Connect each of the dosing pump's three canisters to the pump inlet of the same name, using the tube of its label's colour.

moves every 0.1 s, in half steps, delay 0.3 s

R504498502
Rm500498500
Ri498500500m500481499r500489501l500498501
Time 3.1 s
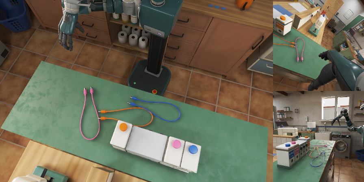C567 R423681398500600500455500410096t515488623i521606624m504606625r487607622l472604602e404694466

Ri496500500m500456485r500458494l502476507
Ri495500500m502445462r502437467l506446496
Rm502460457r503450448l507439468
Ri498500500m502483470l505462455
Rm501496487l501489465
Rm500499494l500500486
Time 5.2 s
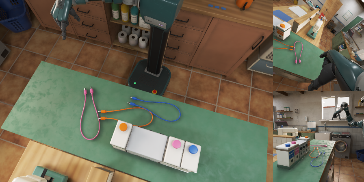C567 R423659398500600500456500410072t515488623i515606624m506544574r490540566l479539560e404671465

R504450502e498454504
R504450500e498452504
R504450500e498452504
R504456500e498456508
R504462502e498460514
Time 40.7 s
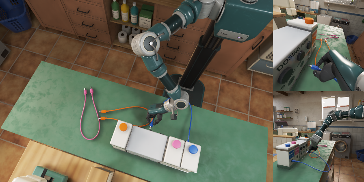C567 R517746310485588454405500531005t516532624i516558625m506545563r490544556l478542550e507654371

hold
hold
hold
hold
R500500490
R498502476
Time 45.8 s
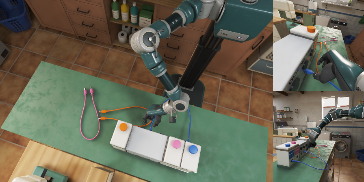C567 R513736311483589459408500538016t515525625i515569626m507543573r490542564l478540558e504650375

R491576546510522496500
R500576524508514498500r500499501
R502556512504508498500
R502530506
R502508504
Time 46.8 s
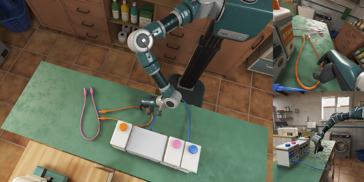C567 R508752327480594472418500558016t515525625i515568626m507544574r490540566l479540559e501660379

R512528500
R514518520
R522510540
R529504556
R531502566
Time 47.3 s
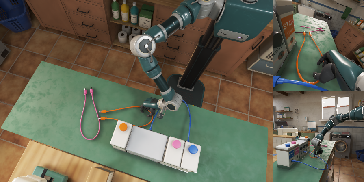C567 R511760327480594472418500558016t515525625i515568626m507544574r490540566l479540559e504664376

R529502572e488502520
R529500574e486500522
R527500576e486502524
R527500576t498500500e486504524
R527500576
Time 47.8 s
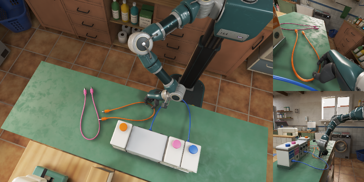C567 R517760343480594472418500557016t516525625i515568626m507544574r490540566l479540559e501665381

R527500574
R525504572t498501499
R523506568
R521508560
R517506548t500499500
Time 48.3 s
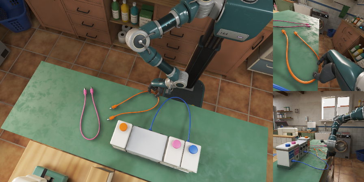C567 R524760361480594472418500557016t516525624i515568626m507544574r490540566l479540559e498667387

R512502530t501499501
R508494516
R500472502
R492450492500502500500
R474436474496504502500
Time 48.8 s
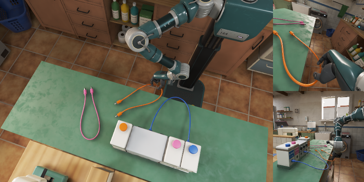C567 R527761371480594472418500557016t514525624i515568626m507544574r490540566l479540559e498670390

R455438459494508504500
R435452443492510506500e484452526
R423466435490512508500
R417474431490514510500
R415478431488514510500
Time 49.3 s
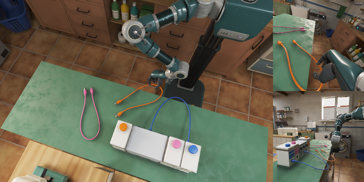C567 R518748364477592470421500561016t515525625i515568626m507544574r490540566l479540559e493660396

R417484431488514510500
R419490433488512510500
R421498433490512510500
R419506435490512510500e512504470
R423518437492512510500e516510462
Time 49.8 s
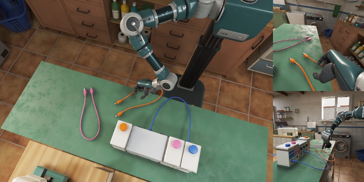C567 R498743347467588465428500570016t515525625i515568626m507544574r490540566l479540559e492655398

R429526443492510510500e518518462
R443526453494506506500e518522464
R456522465
R476514480
hold
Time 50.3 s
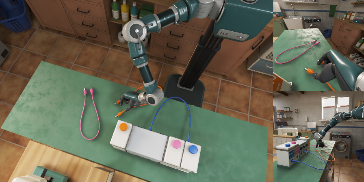C567 R476747330456582463436500577016t515525625i515568626m507544574r490540566l479540559e496658388

hold
hold
hold
R508516502502508500500
R514534502502514498500
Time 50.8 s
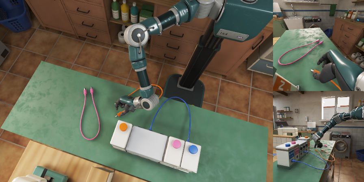C567 R472749327456582463436500577016t515525625i515568626m507544574r490540566l479540559e497659387

R514546500
R508542500
R504532504
R502520504
R502510504
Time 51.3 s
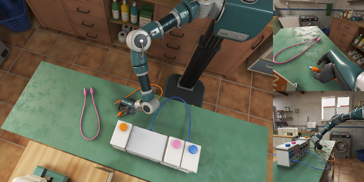C567 R474756327454582466441500580016t515525625i515568626m507544574r490540566l479540559e500663383

hold
hold
Rt499504500i500497500
Rt499506500i500494500
hold
Rt499506500i500493500
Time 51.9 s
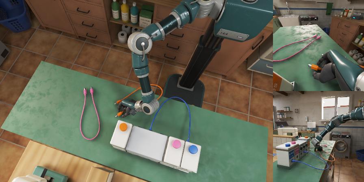C567 R474760328454582466441500580016t516525625i515568626m507544574r490540566l479540559e501666382

Rt499506499i501493499
Rt499506499i501492499
R504500500t499502499i500496499
R504490500t500516494i502483494m500500498r500500499l500500499
R504474500t503531486i506469485m500500497r500500497l500500497
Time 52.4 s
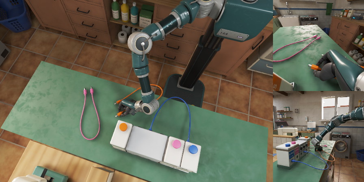C567 R474760328454582466441500580006t516532625i516562626m507544575r490540566l479540559e501666382

R504444502t504536483i507465482m500500497
R502420504t503528488i505472487m500500497r500500497l501500497
R500404502t502519493i504480492m500500497r500500497l501501498
R498404500t503523491i504477490m500500497r500500497l501501498
R500436500t504527489i504473487m500500497r500500497l500500498
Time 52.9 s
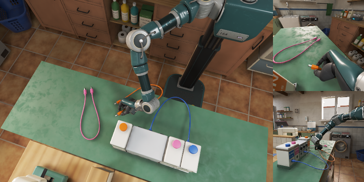C567 R474753327454582466440500580003t515534624i516560626m507544572r490540563l479540557e500663383

R502474500t505531486i505469485m500500497r500500497l500500498
Rt505534483i507466482m500500497l500500498
Rt504528488i505473487m500500497r500501497l500501498
Rt503520493i503480492m500500497l500501498
Rt503519494i503481493m500500497
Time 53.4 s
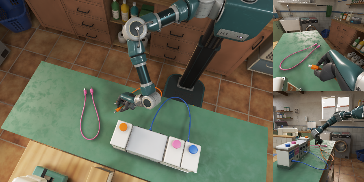C567 R474738328455582466440500580003t515534624i516560625m507544567r490540559l479540553e496654389

Rt503519493m500501498r499501499l500501499
Rr499502500
hold
hold
hold
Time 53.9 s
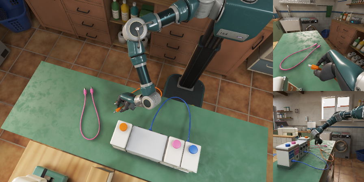C567 R474738327454582466441500580004t516533624i516560626m507545563r490541556l478542551e496654389

R544492491500498500500
R586486481502494500500e518494464
R612484473502484498500t503521492i503479491r500501499
R612486475502474498500
R610490475504466496500t504525490i504475489
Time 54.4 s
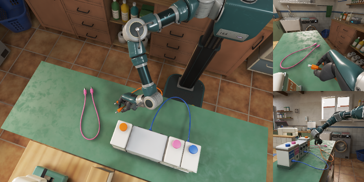C567 R481737326455583466439500579004t516533624i516560626m507545562r490542556l478542551e497654386

R610490475504464496500t504519493i503481493
R612492473504464496500
R614494473504464496500t503520493
R612502469506464496500e537496450
R606512465506464498500
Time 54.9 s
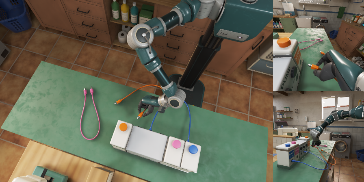C567 R507734319467585458422500562004t517533624i516560626m507545562r490543556l478542551e501653379

R580532461504468498500
R552552465504474498500
R520558472502484498500t502521492i502479491
R502550480t503525490i503475489
R496528490500498500500t504529487i505471486
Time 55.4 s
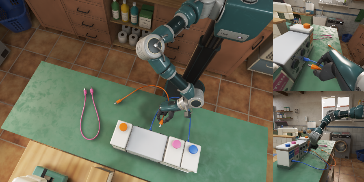C567 R532738309482587454407500536004t517533624i517560626m507545562r490543556l478542551e511654366

Rt504533485i506468484
Rt503526489i505475489
Rt502519493i503481493
hold
R500500492
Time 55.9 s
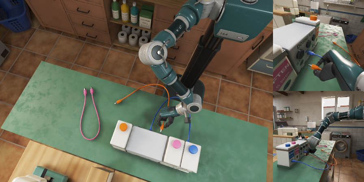C567 R532747306485588454405500531004t517534624i516560625m507545562r490543556l478542551e514659363

R498498478498500500500
R496496470
R496496472
R496496478
R496498484
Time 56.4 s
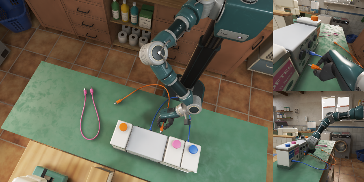C567 R532747303485587454405500531004t517534624i515561626m507545562r490543556l478542551e515659363

R496498486500502500500
R498498486500504500500
R500496484500508500500
R502496482500514500500t503523491i504476490
R502498480498518502500t504526489i505472487
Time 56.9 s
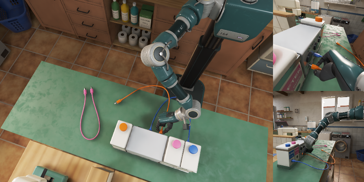C567 R530747298484587454405500533004t516534624i515561626m507545562r490543556l478542551e517660361

R502496478498518502500t505529487i504468484
R504498478498514500500t509532485i500464480
R504502480500510500500t512536482i505462478
R506502482498506500500t515537480i508461477
R508500482
